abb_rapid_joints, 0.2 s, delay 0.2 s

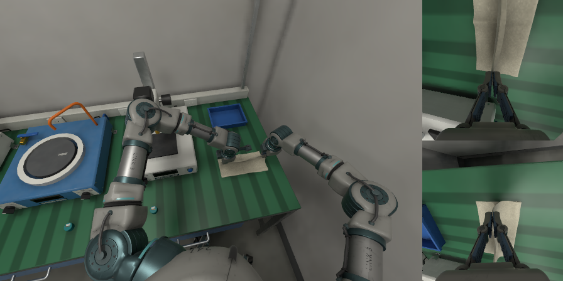R joints 93 14 -106 69 91 -64 112, 616 -26 869, 18 11 -98, -80 -56 -21, 2. L joints 108 28 -124 104 85 -65 20, 503 142 869, 16 11 -98, -81 -56 -20, 2. Torso joints 343. Base. Camera 85 30 1636, 53 23 -81, 40 -92 0
T_ROB_R: MoveAbsJ [93.0,13.7,-105.9,69.5,90.6,-63.9,112.2], vmax, fine, tool0;
T_ROB_R: g_MoveTo 1.6;
T_ROB_L: MoveAbsJ [107.7,27.5,-124.0,103.6,85.4,-64.7,20.4], vmax, fine, tool0;
T_ROB_L: g_MoveTo 1.9;
Set_torso [342.6];
Set_base [0.0,0.0,0.0];

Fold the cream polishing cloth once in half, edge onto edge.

T_ROB_R: MoveAbsJ [91.5,12.6,-105.8,67.4,89.2,-61.4,111.8], vmax, fine, tool0;
T_ROB_R: g_MoveTo 0.0;
T_ROB_L: MoveAbsJ [106.9,27.2,-125.0,102.6,82.7,-64.1,21.1], vmax, fine, tool0;
T_ROB_L: g_MoveTo 0.0;
Set_base [-0.1,-0.2,0.0];
